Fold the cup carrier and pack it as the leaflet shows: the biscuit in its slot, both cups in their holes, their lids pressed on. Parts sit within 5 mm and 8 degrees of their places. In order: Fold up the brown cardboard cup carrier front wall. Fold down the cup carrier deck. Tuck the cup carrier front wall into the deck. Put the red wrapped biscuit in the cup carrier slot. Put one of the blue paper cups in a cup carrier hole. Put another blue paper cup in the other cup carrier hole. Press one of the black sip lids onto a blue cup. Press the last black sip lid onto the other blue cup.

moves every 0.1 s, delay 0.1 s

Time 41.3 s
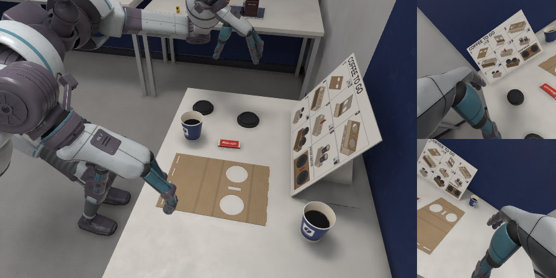C544 R462614332500600501598501480119t521487652i530630654m506630655e341617316 L522625487500600500402500520119t521514652i530370654m506370654e485642582

hold
R500497500 L500497500
R499490500e501493500 L499490500e499491500
R499481500e500485500 L499481500e497483499
R499474500500500499500e499477500 L499474500500500499500e497477498
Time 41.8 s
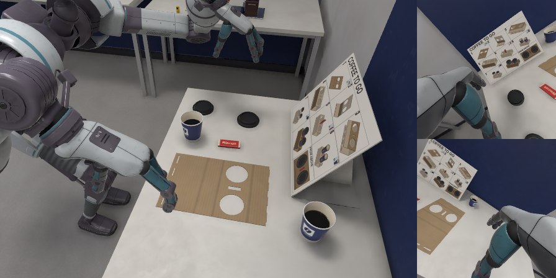C544 R462611332499600501598501480119t521487652i530630654m506630655e341616316 L522622487500600500402500520119t521514652i530370654m506370654e485640582

R499472501e499472500 L499472500e499477496
R500476500e499474500 L500475500e499479497
R501479500e499477500 L501479500e498481498
R501482500e499479500 L501481500e497482499
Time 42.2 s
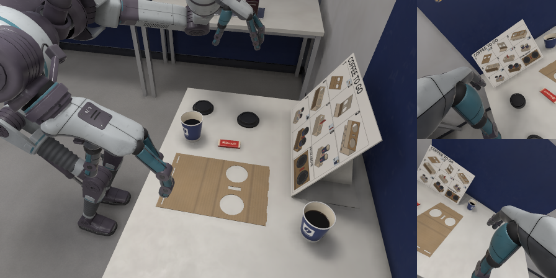C544 R462600332500600501598500480119t521487652i530630654m506630655e340606316 L521611487501600500402501520119t521514652i530370654m506370654e484631580

R500479500e499477500 L500479500e497481498
R500480500e499477500 L500480500e497481499
R500485500e499482500 L500486500e496484501
R501493500500500501500e500491500 L501494500500500501500e496491502
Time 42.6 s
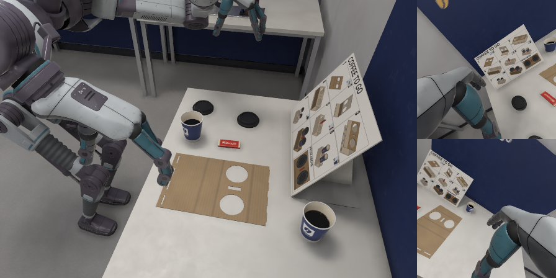C544 R462592332500600501598500480119t521487652i530630654m506630655e340596316 L521603487501600500402501520119t521514652i530370654m506370654e483623580

R501500500e501498500 L501500500
R501501500500500500500e501501500
hold
hold
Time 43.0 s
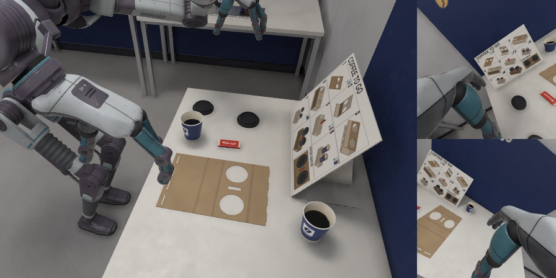C544 R462592332499600501598501480119t521487652i530630654m506630655e340594316 L522603487500600500402500520119t521514652i530370654m506370654e482621580

hold
Le499490508
Le498478518
Le498471523
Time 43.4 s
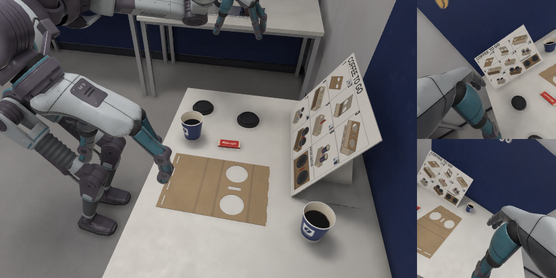C544 R462591332500600501598501480119t521487652i530630654m506630655e340594316 L522602487500600500402500520119t521514652i530370654m506370654e482619581

R500500500 Le498471522
Le497471521
Le496470520
Le496477515
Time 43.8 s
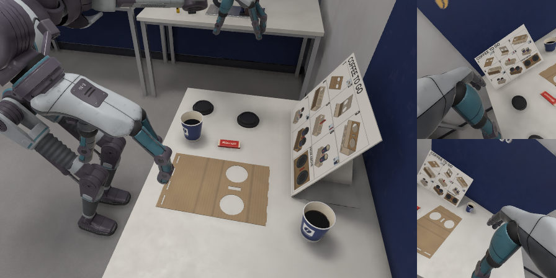C544 R462591332500600501598501480119t521487652i530630654m506630655e340594316 L522603487500600500402500520119t521514652i530370654m506370654e481607590

hold
hold
hold
hold
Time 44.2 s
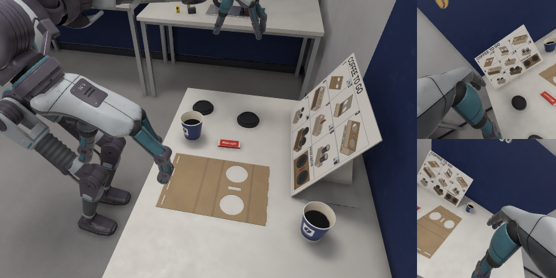C544 R462592332500600501598501480119t521487652i530630654m506630655e340594316 L521603487500600500402500520119t521514652i530370654m506370654e480602593

Li498500500m500515500
Li495500500m500547489
Li493500499m502568461
Li494500499m503556442
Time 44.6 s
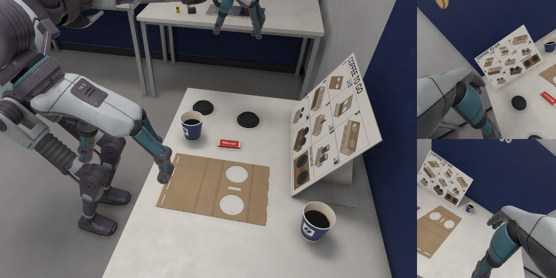C544 R462591332500600501598501480119t521487652i530630654m506630655e340594316 L521602487500600500402500520113t521514652i528371653m506390653e480602593

Lm503527452
hold
hold
hold
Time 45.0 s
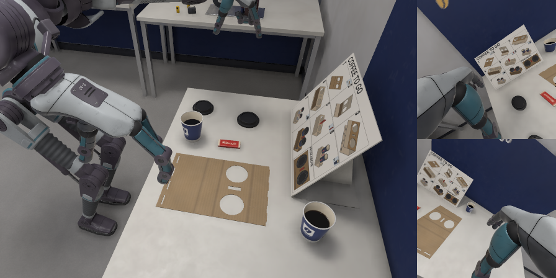C544 R462591332500600501598501480119t521487652i530630654m506630655e340594316 L521602487500600500402500520085t522514652i522371653m508445594e480602593

hold
Rt509504502i500504498m500501500
Rt546532501i502518492m500511498
Rt571569484i504529484m500528494
Rt562600459i506535476m500542485
Rt514607442i506529475m501544475
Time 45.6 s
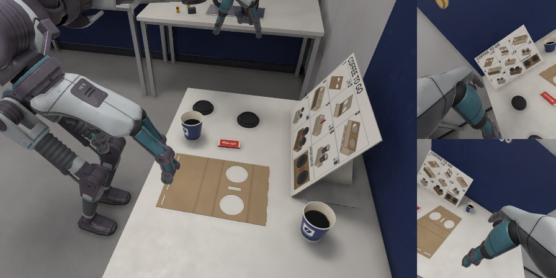C544 R462591332500600501598501480109t567516653i532647646m506643653e340594316 L521602487500600500402500520085t522514652i522371653m508445593e480602593

Rt480578453i504521480m501530479
Rm501515487
Rt484512495m500505495
Rt493503500
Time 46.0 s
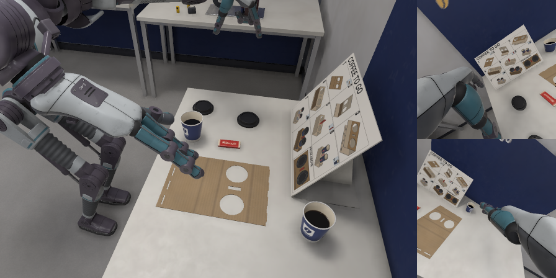C544 R462591332499600501598501480036t579624593i537672626m506688628e340594316 L521602487500600500402500520085t522514652i522371653m508445593e480602593

Rt499501500
R500502500500499500500t499500500 L501501497t500497501i500511502
R500504501500497500500t500501499 L501503492t500494501i500514502e502494498
R501510501499494500500t496502499 L503507483t500490501i500515501e505488494
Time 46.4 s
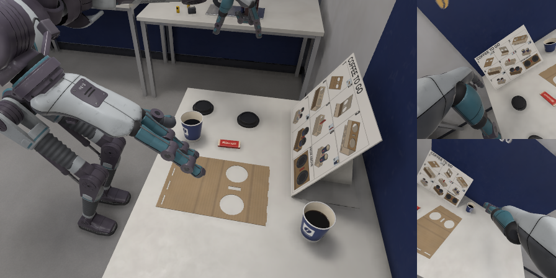C544 R462592332500600501598501481034t575627592i537673625m506690626e340594316 L522602487500600499402500520084t522513652i522373653m508445593e480602593

R502517501499491500500t494503499 L505511472t500489500i500512500e509490484
R503525502499487500500t496502500 L507516462t500490500i500511500e513499471
R503529502499484499500t501500500 L509518455500500501500t500490500i500510496e515505462
R502533503498482499500t502499500 L509520452t500490500i501510490e515507458
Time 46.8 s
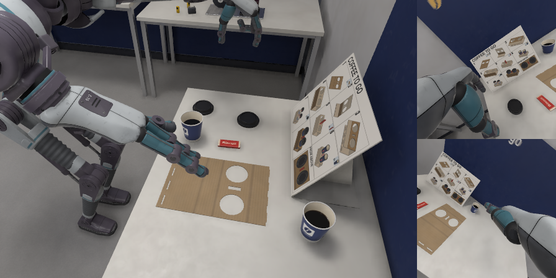C544 R463598333500600499600500493032t571629592i537673625m506690626e341601316 L523606477500600500402500520061t522500653i522392654m508445593e484598586

R502533504498482500500t499500500 L509519450t500490499i502510485e514507457
R503532505498482500500t499500500 L507519450500500500500t500490493i502509485e512506456
R503531504499482500500 L507520451t501488486i501504492e510507456
R503533503499482499500 L507521451500500500500t502489482i501503496e508508457
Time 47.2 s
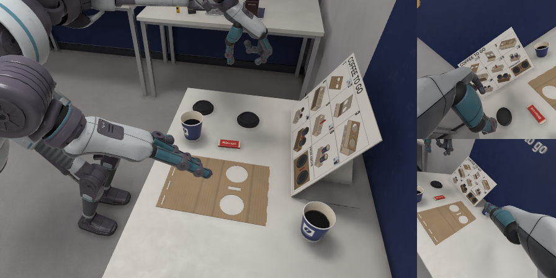C544 R464611335501600496598500519033t572628592i537673625m506690626e342614318 L527615456498600500402498520041t522487651i524407639m508445593e490601568

R503534504499482499500 L507521450t502491487i501503499e507508456
R504534504498482499500 L507519449499500500500t501496493e505506456
R504532503498482500500 L507519451499500500500t500497498i500502500e503505457
R503532503499482500500 L508520452e501505457
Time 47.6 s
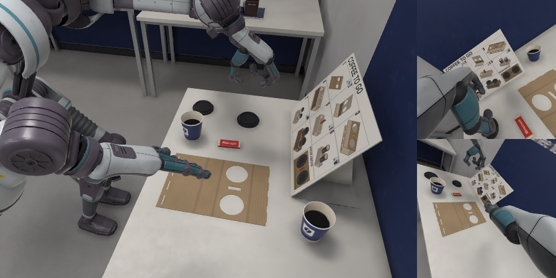C544 R465625336503600494590500545033t572628592i537673625m506690626e342622321 L530623435497600501402496520027t524475634i525410635m508445593e493604549

R503531505499482500500 L508522451500500500500t500498500e499506456
R503532505499482499500 L508521450t500500499i500502499m500500499e497505454
R503532504498482499500 L507520449499500500500t500499500i500500499e495504454
R503533503498482500500 L508520450499500500500i500499500e494504454
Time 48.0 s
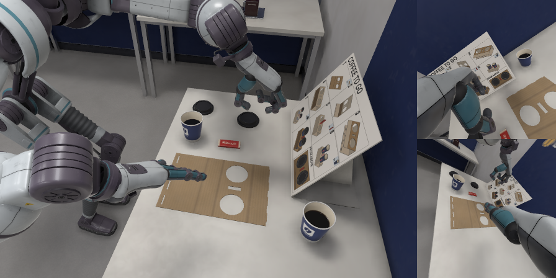C544 R467638338505600493575501566033t572628592i537673625m506690626e344627322 L533632415495600501402495520024t524473633i525412635m508445593e493605530

R502532503498483500500 L509521450i500499500e492503453
R502531503499483500500 L510524452m500500501e490504454
R502530503499482499500 L508526455499500500500e490497458
R503531503498482499500 L506534461e492488466
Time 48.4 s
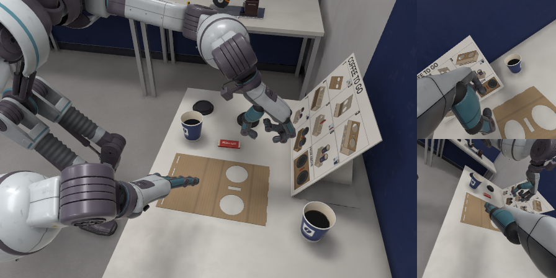C544 R468652339507599492555503583033t572628592i537673625m506690626e347631323 L537641394494600501402494520024t524472633i525411635m508445593e489606510

R503531504498482500500 L504541469e494483474
R503529503498483500500 L503545479499500499500e495492483
R503527503499485500500 L502543490e496507491
R502521502499489500500 L502536497e497515498
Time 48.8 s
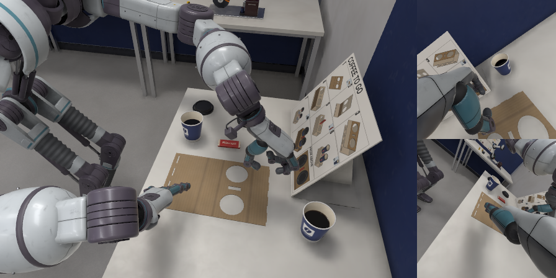C544 R470665340510599492532505595033t572628592i537673625m506690626e352636325 L538657380493600502402493520024t524472633i525411635m508445593e486601497

R502512501499493500500 L501524500e499512501
R500507502499496500500 L500513501
R500503501 L499505501
hold
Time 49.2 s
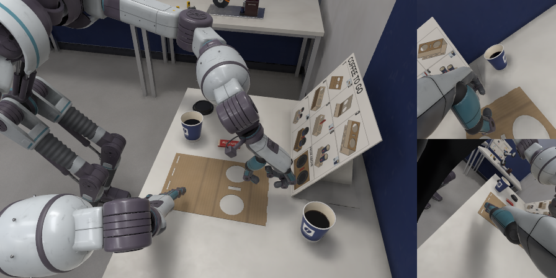C544 R470671341512599492520506598033t572628592i537673625m506690626e355639327 L539668380494600501402494520024t524472633i525411635m508445593e485606496

hold
hold
R500505500 L501503500
R501511501 L501507500
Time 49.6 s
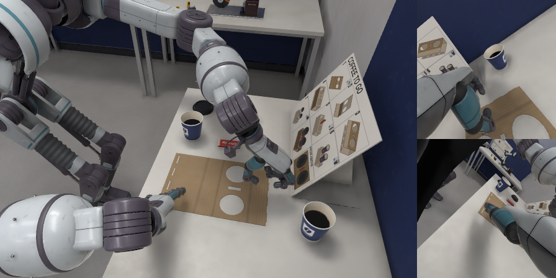C544 R470672341512599492520506598033t572628592i537673625m506690626e355639327 L539668380494600501402494520024t524472633i525411635m508445593e485606496

R501517501 L501515500
R501520501 L501520500
R500520501 L500520500
R500517501 L498516500
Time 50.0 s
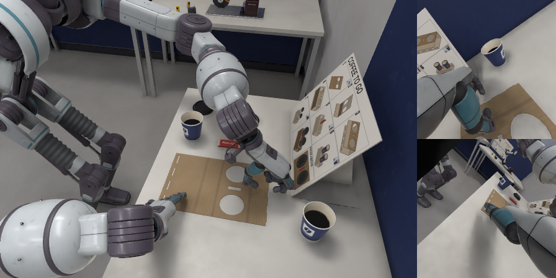C544 R471679341512599492520506598033t572628592i537673625m506690626e355641328 L539675380494600501402494520024t524472633i525411635m508445593e484609496

R500514500 L497513501
R500513501i501503496m500501499 L497509501
R500511501i501503496 L499505501
Rm501500500
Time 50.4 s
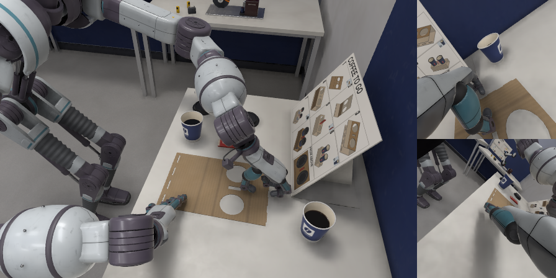C544 R471683342512599495520503598036t572628592i536677621m506692623e354644329 L537679380494600501402494520024t524472633i525411635m508445593e484613496

Ri502501498m501500500 L501501500i500500501
Ri502502497m501499501
Ri503501497
Ri503501497m501498502
Ri503501497m501496504 L500502500
Ri503501497m501495505 L498502500i499499501
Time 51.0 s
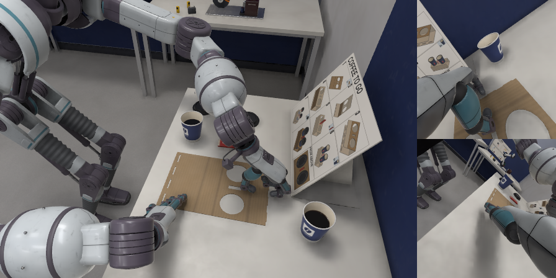C544 R471683342512599496520502598037t572628592i537678619m506693622e354644329 L538679380494600501402494520023t524472633i525412635m508445593e484613496

Ri503502495m501494506 L496503501
Ri503502494m501495505 L494503501e501498503
Ri503504492m501495505 L493503501
Ri503504492 L492503501
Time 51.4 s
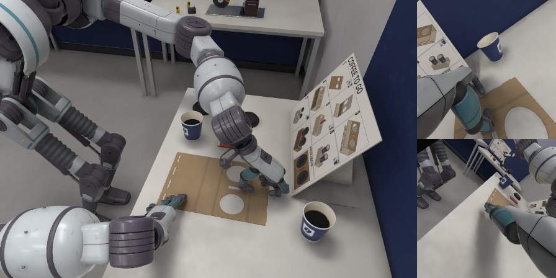C544 R471683342513599495520502598037t572628592i539680616m506692622e354644329 L536679381494600500402494520024t524472633i525411635m508445593e484613497

Ri500499500 L493502501
Ri498498504m501494507 L494499501
Ri498497505m500494508 L496496501i500504500
Ri498499504m499493509 L497493500i500505499
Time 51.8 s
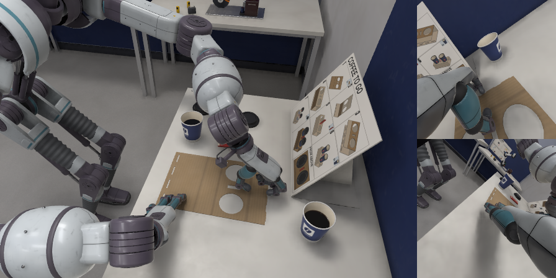C544 R471683342513599495520502598038t572628592i539680614m508692621e354644329 L534678381494600501402494519026t524472633i524407637m508445593e485612498

Ri499497504 L497489500500501501500i501507498
Ri499498503m498493509 L495486500
Ri499497504m498492510 L492481501i501508497
Ri499497504m498491511 L488476501i501509497e504486504
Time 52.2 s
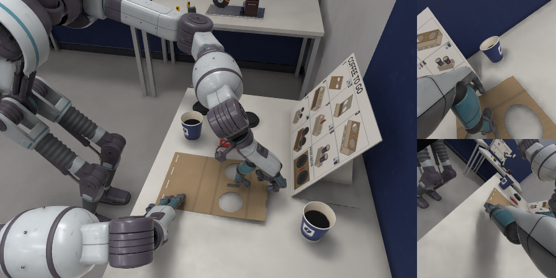C544 R471683342513599496519502598037t572628592i538679617m508692623e354644329 L533673382494600501402494520026t524473633i524407637m508445593e486611500

Rm497490511 L484472501i501510497e505484505
Ri499499501m496491510 L481470501i502511497e505484505
R501506499i500499501m496491510 L479470502i501507498e504486505
Ri501498501m497492509 L479468503i499497501e504484506
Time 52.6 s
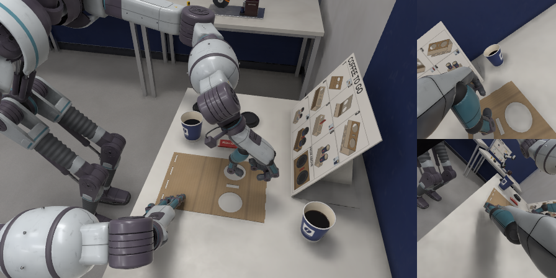C544 R470683342513599496519501598036t572628592i536678619m507691625e354644329 L526662383494600500402494520021t524473633i526417634m508445593e487605502

Ri501498502 L476471503e504486505
Ri501498502m496490510 L475478504i499496501e503489505
Ri501498503 L485482503t500502500i499496500
Ri501498502 L501485500t500506503i499493503
